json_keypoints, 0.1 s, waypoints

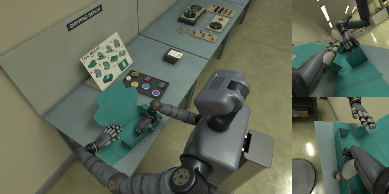R 398 -82 25, -27 10 -96, 71 69 -13, 58, tips 18 11 124, 21 84 125, 4 85 125, -13 88 120, -28 89 109. L 541 63 52, -22 -54 -81, 16 80 -58, 28, tips 55 -104 75, 26 -140 101, 4 -153 102, -18 -145 97, -40 -123 85. Base. Camera 107 454 1152, 30 -56 -77, -88 -47 -1
{"right": {"points": [430.6, -94.7, 140.0, 370.4, -109.4, 30.2, 425.9, -55.4, 20.2], "thumb": [18.4, 11.1, 124.4], "index": [20.7, 83.7, 125.2], "middle": [3.8, 84.8, 124.8], "ring": [-13.2, 88.3, 120.1], "little": [-27.6, 89.0, 108.8]}, "left": {"points": [567.5, 128.3, 149.2, 545.3, 82.4, 38.0, 537.4, 44.2, 65.6], "thumb": [55.1, -103.9, 74.9], "index": [26.3, -140.3, 100.9], "middle": [4.4, -153.0, 102.4], "ring": [-17.6, -144.9, 97.4], "little": [-40.0, -122.6, 84.7]}, "base": [0.0, 0.0, 0.000]}

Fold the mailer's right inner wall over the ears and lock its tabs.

{"right": {"points": [432.4, -94.7, 131.6, 367.9, -112.6, 24.1, 424.2, -56.2, 11.3], "thumb": [15.5, 10.0, 124.4], "index": [20.7, 84.9, 125.2], "middle": [3.8, 84.4, 124.8], "ring": [-12.9, 86.5, 121.3], "little": [-27.7, 89.1, 108.8]}, "left": {"points": [569.2, 115.8, 120.3, 547.6, 70.2, 8.8, 539.9, 31.1, 36.9], "thumb": [55.1, -103.8, 74.9], "index": [26.2, -142.8, 96.8], "middle": [4.8, -152.9, 103.1], "ring": [-17.5, -145.1, 97.2], "little": [-39.9, -122.1, 85.5]}, "base": [-0.1, 0.0, 0.000]}
